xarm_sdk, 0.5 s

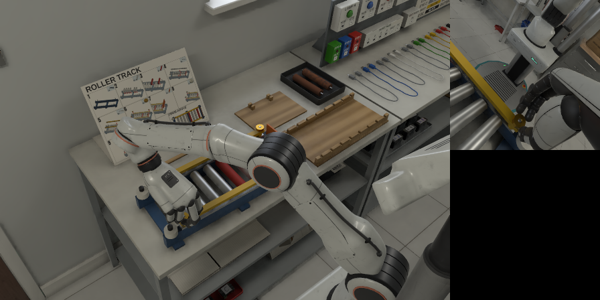R 547 222 116, 0 0 -100, -96 -29 0, 16, tips 10 47 175, 34 87 178, 8 81 174, -15 60 80, -32 59 72. Base. Camera -126 562 1106, 58 -42 -70, -59 -81 0
arm.set_servo_cartesian([546.9, 221.9, 116.0, -180.0, -0.1, -73.3])
arm.set_gripper_position(101)
arm.move_thumb(10.2, 46.8, 175.0)
arm.move_index(33.8, 87.4, 177.5)
arm.move_middle(8.3, 81.1, 174.4)
arm.move_ring(-14.5, 59.8, 79.8)
arm.move_little(-31.7, 59.2, 72.3)
base.move(0.0, 0.0, 0.0)

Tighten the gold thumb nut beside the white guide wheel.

arm.set_servo_cartesian([522.9, 199.7, 179.7, -180.2, -0.3, -40.7])
arm.set_gripper_position(269)
arm.move_thumb(19.3, 31.8, 176.5)
arm.move_index(33.9, 102.6, 178.1)
arm.move_middle(8.3, 100.5, 177.4)
arm.move_ring(-14.4, 57.6, 87.9)
arm.move_little(-30.3, 56.3, 79.1)
base.move(0.0, -0.3, 0.0)
